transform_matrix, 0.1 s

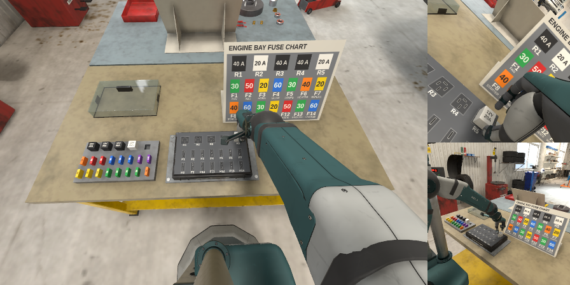R 45 543 101, 0 0 -100, 0 100 0, 19, tips 15 23 124, 15 71 125, 7 43 73. Base. Head 88 62. Camera -58 237 613, 2 47 -88, 100 -4 0
matrix: -1.000 -0.001 0.002 0.045 -0.001 1.000 0.000 0.543 -0.002 0.000 -1.000 0.101; gripper: 0.019; thumb: 0.015 0.023 0.124; index: 0.015 0.071 0.125; middle: 0.007 0.043 0.073
base: 0.000 0.000 0.000
head: 1.536 1.082

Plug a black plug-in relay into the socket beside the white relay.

matrix: -1.000 -0.002 0.001 0.045 -0.002 1.000 0.000 0.543 -0.001 0.000 -1.000 0.100; gripper: 0.020; thumb: 0.014 0.023 0.124; index: 0.015 0.070 0.125; middle: 0.007 0.044 0.074
base: -0.004 0.000 0.000
